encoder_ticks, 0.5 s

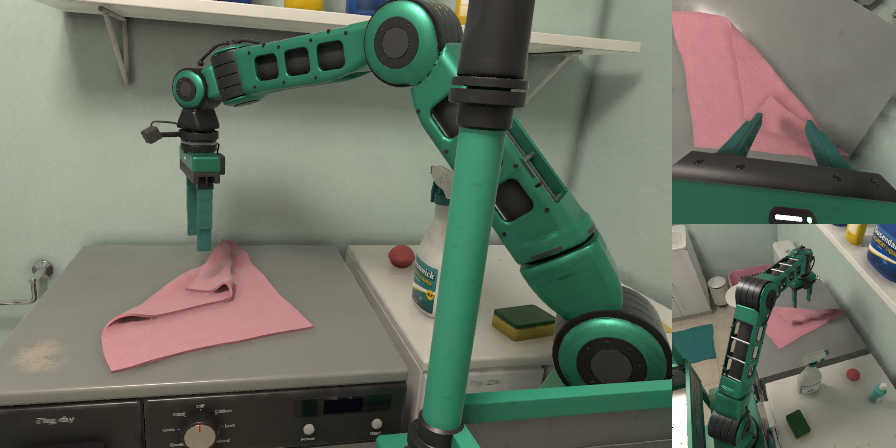R joints -53 35 -9 73 -13 70 -47, 720 465 956, 2 1 -100, 97 26 2, 80. Camera -219 408 1266, 94 -21 -28, -20 -98 7
1446,2447,1943,2875,1898,2848,1512,80

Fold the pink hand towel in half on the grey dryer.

1420,2443,1917,2898,1838,2838,1404,80
